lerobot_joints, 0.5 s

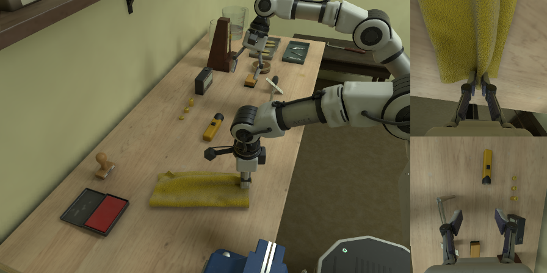R joints 138 0 47 20 -81 82, 697 -176 157, 17 34 -93, 98 7 21, 67. L joints 149 -6 87 13 -62 15, 583 178 28, 0 -11 -99, 32 -94 11, 11. Torso joints 435. Camera 460 754 687, 29 -70 -65, -93 -37 -2
{"right_j1.pos": 138.3, "right_j2.pos": 0.1, "right_j3.pos": 47.2, "right_j4.pos": 20.0, "right_j5.pos": -80.9, "right_j6.pos": 82.3, "right_grip.pos": 70, "left_j1.pos": 148.8, "left_j2.pos": -6.1, "left_j3.pos": 87.3, "left_j4.pos": 13.4, "left_j5.pos": -61.5, "left_j6.pos": 15.3, "left_grip.pos": 12, "t1.pos": 434.8}

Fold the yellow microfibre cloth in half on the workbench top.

{"right_j1.pos": 138.3, "right_j2.pos": 0.1, "right_j3.pos": 47.2, "right_j4.pos": 20.0, "right_j5.pos": -80.9, "right_j6.pos": 82.3, "right_grip.pos": 70, "left_j1.pos": 148.8, "left_j2.pos": -6.0, "left_j3.pos": 87.6, "left_j4.pos": 13.7, "left_j5.pos": -61.1, "left_j6.pos": 15.2, "left_grip.pos": 42, "t1.pos": 434.8}
